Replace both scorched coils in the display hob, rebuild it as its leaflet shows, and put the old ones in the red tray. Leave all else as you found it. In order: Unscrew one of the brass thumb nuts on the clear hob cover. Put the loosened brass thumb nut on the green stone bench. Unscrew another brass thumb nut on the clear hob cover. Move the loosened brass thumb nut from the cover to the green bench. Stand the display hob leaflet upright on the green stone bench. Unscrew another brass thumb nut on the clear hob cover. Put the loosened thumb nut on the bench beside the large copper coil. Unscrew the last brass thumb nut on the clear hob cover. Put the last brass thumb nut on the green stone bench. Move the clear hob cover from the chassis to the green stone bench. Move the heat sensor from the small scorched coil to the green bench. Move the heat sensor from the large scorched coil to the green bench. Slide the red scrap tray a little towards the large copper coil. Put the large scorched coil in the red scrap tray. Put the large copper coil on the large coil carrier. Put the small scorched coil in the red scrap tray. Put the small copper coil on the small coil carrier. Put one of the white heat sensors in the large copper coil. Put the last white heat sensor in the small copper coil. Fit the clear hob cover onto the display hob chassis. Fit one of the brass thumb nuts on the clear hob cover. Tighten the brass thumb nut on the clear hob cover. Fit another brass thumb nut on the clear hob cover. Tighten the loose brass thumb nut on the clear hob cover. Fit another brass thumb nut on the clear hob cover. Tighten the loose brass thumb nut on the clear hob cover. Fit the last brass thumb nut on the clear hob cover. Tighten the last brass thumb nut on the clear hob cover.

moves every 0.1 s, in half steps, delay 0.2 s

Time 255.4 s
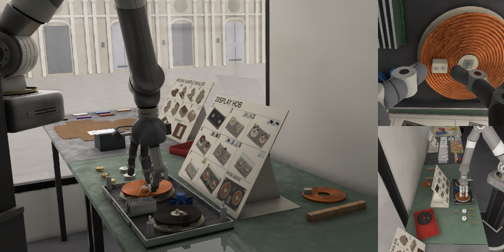C510 R470583541499600504459496591030t500470675i530603672m500524677r470602672e442418525

R543482407498500499500i500511491r500510492
R544490401496500500500i500508494r500506495
R544492401i500503497
R546490402496502498500t500499500i500503497r500502498
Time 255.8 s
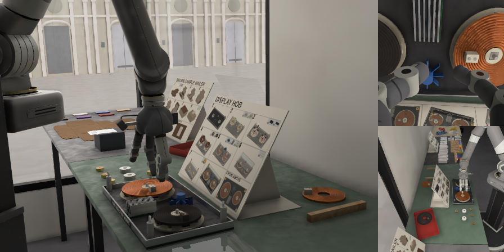C510 R478576524500600502459498591031t500472676i530621660m500526678r470622659e438417512

R546490402495502497500i500504496
R542492405i500505496
R537502420496500498500
R528518438i500503497
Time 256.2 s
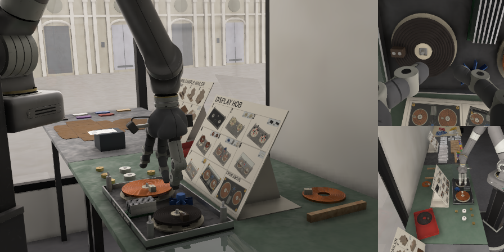C510 R488574502501600499459501591031t500472676i530621661m500526678r470624657e437420501

R518526462
R507528486
R500520496496500498500
hold
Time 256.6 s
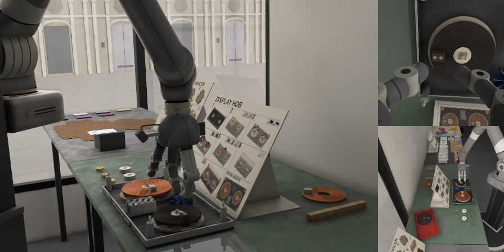C510 R493579490501600499459501591032t500471676i530624657m500526678r470624657e441426496

hold
hold
R501516503500502500500
R501532503
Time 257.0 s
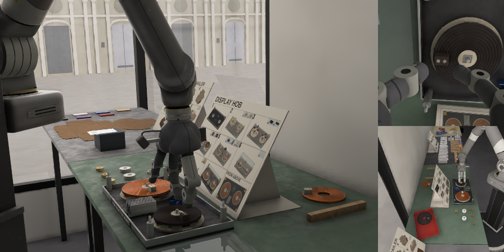C510 R493580490502600497459503591032t500471676i530624657m500526678r470624657e442426497

R502536501502502501500
R502532501
R499528502500502500500
R499522502
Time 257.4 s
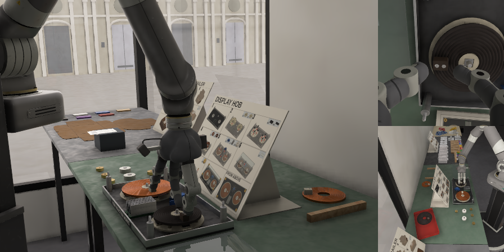C510 R493586490501600498461502592032t500471676i530624657m500526678r470624657e447431495

R500512500
hold
hold
Rt500504500m500497500
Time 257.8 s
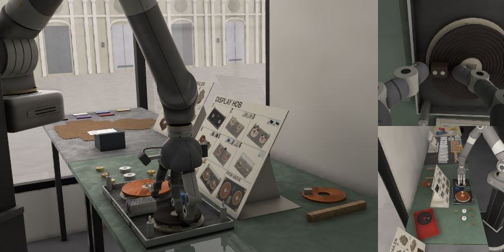C510 R493590490501600498461502592031t500471676i530624657m500526678r470624657e448433495

Rt500505500m500496500
hold
Rt500505500m500496500
Rt500499500m500496501
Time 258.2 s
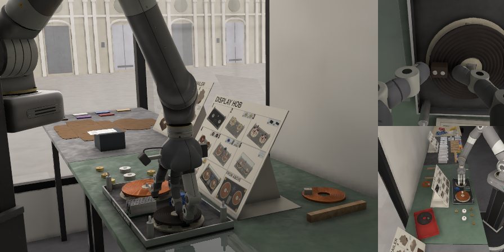C510 R493590490501600498461502592026t500475676i530624657m500524678r470624657e448433495

hold
Rm500496501
Rm500496500
Rm500495500
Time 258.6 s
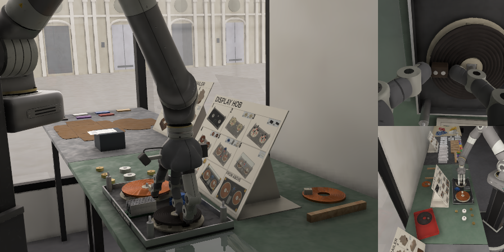C510 R493590490501600498461502592023t500474676i530624657m500521678r470624657e448433495

Rm500495500
Rt500501500m500501500
Rt500512496i500497503m500484493r500497503
Rt500524490i500493506m500467483r500494505
Rt500532485i500493506m500456473r500493506
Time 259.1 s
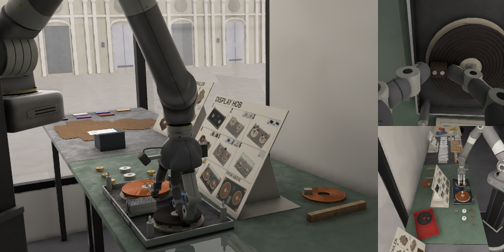C510 R493590490501600498461502592020t500474676i530624657m500517678r470624657e448433495

Rt500530485i500492506r500492506
Ri500492506r500492506
Ri500492506r500492506
R500492500t500529486i500492505r500492505
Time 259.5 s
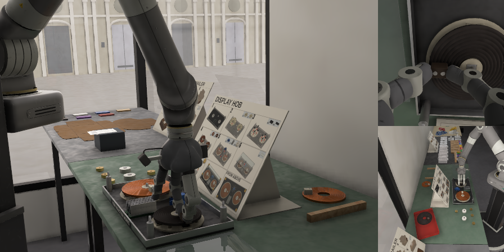C510 R493590490501600498461502592015t500477675i530616664m500516676r470616664e449433495

R500484500i500492505r500492505
R500478500i500493504m500456473r500492505
R500476500i500492504r500492505
R500474500m500455472r500492504
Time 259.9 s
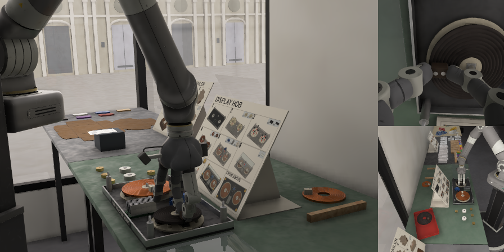C510 R493588490501600498461502592015t500478674i530606671m500516677r470606670e447431496

R500468500t500527487i500495503m500454471
R493454510i500495502r500496501
R484444523500504500500r500497501
R466450550502510501500
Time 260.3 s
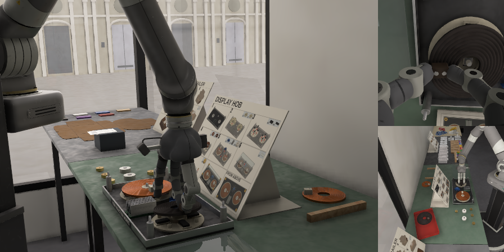C510 R493582491501600498461503592015t500479674i530599675m500517677r470597675e442426497

R451464578504516502500
R442482596504518502500
R438494603504520502500
R441500607504520502500
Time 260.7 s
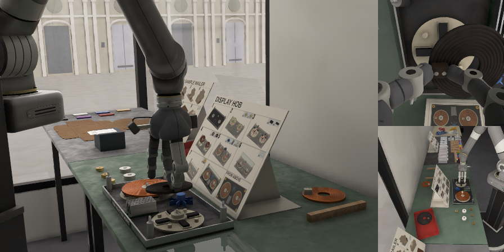C510 R485573504501600498470502595015t500479674i530595676m500517677r470595676e435416508

R447500608504520502500
R454500611504520502500
R462500615504520502500
R470500617504520502500
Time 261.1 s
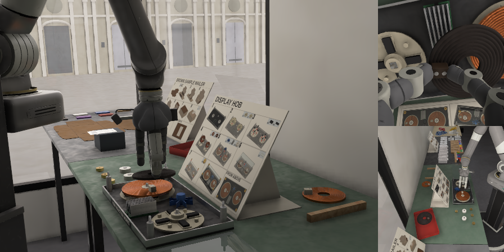C510 R473573528501600500485500599015t500479674i530595676m500517677r470595676e433412523

R478500618505518503500
R486500620506518501500
R493500619504518500500
R498500622504518500500
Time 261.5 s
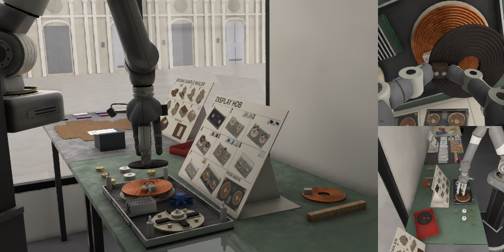C510 R466573554500600502500498600015t500479674i530595676m500517677r470595676e433412539

R503500622504518500500
R511500619504518500500
R518498618504516500500
R522498620504516500500
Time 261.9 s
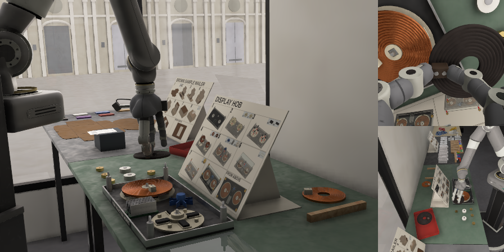C510 R467573581501600503515497599015t500479674i530595676m500517677r470595676e433415554

R524498619505516498500
R528498616504516497500
R533498614504514497500t500526488m500454470
R537500616505514498500
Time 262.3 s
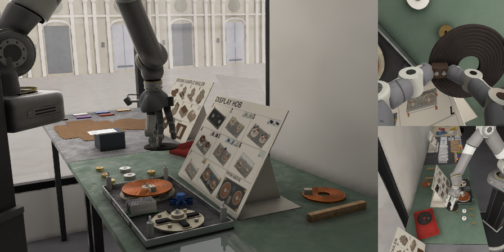C510 R472573607502600505528495596015t500479674i530595676m500517677r470595676e434421569

R540500613504514500500
R544498611503514499500
R546498611504514497500
R548498610504512497500
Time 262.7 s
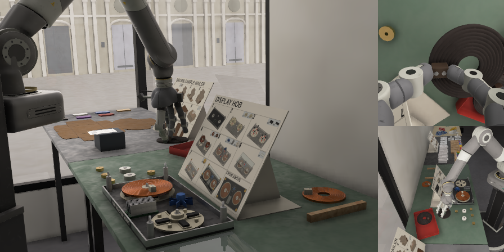C510 R480574633502600506538494592015t500479674i530595676m500517677r470595676e436432582

R549500609504512497500
R549506609504512495500
R546514602504512495500
R534534577504510497500
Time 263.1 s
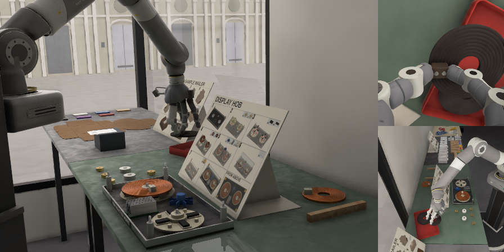C510 R491574658503600506548493588015t500479674i530595676m500517677r470595676e439447595

R523552549504506497500
R514550522
R505536507
R502516501
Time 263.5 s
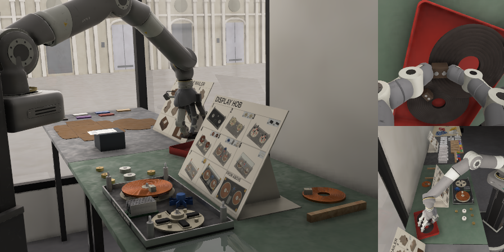C510 R498583673505600506553492584015t500479674i530595676m500517677r470595676e441464603

R501504498503500499500m500453469
hold
hold
R503512499504502497500
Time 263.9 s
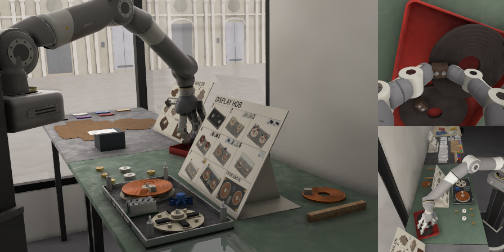C510 R498587673505600507553491584014t500479674i530595676m500517677r470595676e442465603

R504526500506504496500
R504532500
R502526501
R500522500
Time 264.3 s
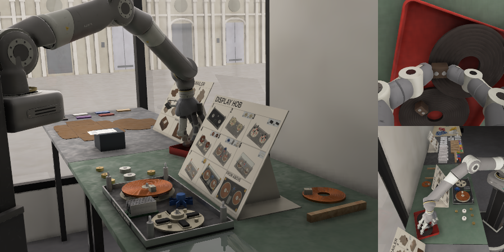C510 R499591673507599509554489583014t500479674i530595676m500517677r470595676e442468603

R500516500
hold
R501500498
hold
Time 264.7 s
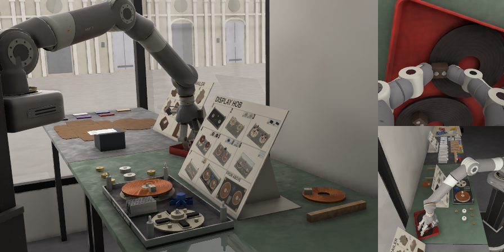C510 R499595673507599510554488583014t500479674i530595676m500517677r470595676e443470604

hold
Rt500513495m500473487
Rt500499500m500499500
R500502500t500498500m500501500
Rt500498500m500502500
Rt500497500m500503499
Rt500497500
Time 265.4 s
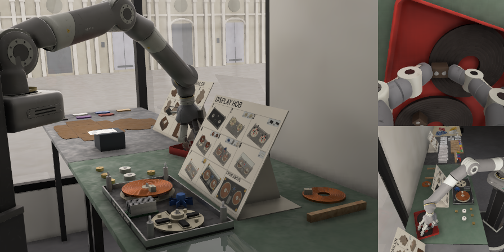C510 R499595673507599510554488583019t500477674i530595676m500519678r470595676e443470604

hold
Rt500499501i500512494m500504501r500512494
R500490500t500499501i500517491m500504501r500517491
R500472500t500499501i500517490r500517490
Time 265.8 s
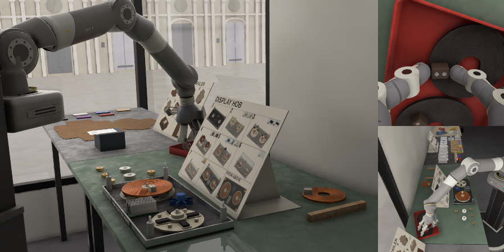C510 R499596673507599510554488583026t500473675i530601673m500523678r470601673e443470604

R499448497t500499501i500516489m500502500r500516489
R497428492500502500500i500513490r500513490
R494412477497506501500i500509493r500510492
R488398461496508503500i500505496
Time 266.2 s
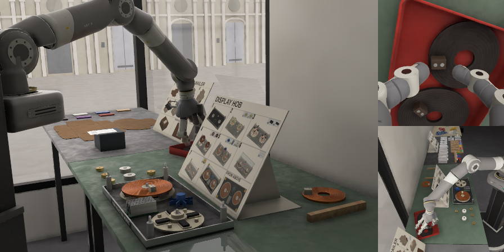C510 R499585673507599510555487583030t500472676i530619661m500525678r470619662e441462602

R486392451496510505500
R486392446495512506500i500501499
R483394447493512505500
R483392447494510504500
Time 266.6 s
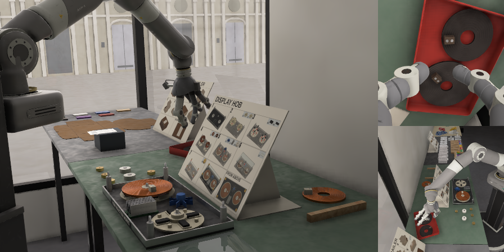C510 R496562663506600508561490579030t500472676i530625657m500526678r470624657e436443594

R483390447494510504500i500502498
R485392444495512506500
R484394446495512506500
R485394448493510505500
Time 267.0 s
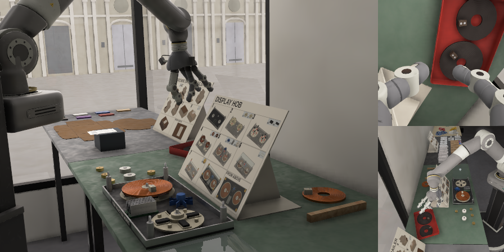C510 R492538651504600505567494574030t500472676i530623659m500526678r470624657e428426583

R485402453493510505500
R487416458495508506500
R493446468496506505500
R496486480496504503500
